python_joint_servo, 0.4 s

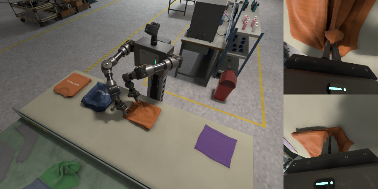R joints 84 5 -111 65 -42 19 -24, 589 39 857, -5 50 -87, 0 -87 -50, 5. L joints 95 -23 -129 92 -78 14 22, 396 49 858, 3 50 -86, 3 -86 -50, 7. Torso joints 759. Base. Camera 1239 618 2016, -59 -37 -72, -54 84 2
right.servo_j([1.467, 0.088, -1.943, 1.137, -0.727, 0.337, -0.412])
right.gripper.move(0.005)
left.servo_j([1.663, -0.409, -2.250, 1.607, -1.357, 0.242, 0.378])
left.gripper.move(0.007)
torso.move(0.759)
base.move(0.000, 0.000, 0.000)

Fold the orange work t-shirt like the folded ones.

right.servo_j([1.468, 0.094, -1.944, 1.141, -0.728, 0.337, -0.415])
right.gripper.move(0.028)
left.servo_j([1.660, -0.413, -2.249, 1.597, -1.360, 0.243, 0.372])
left.gripper.move(0.026)
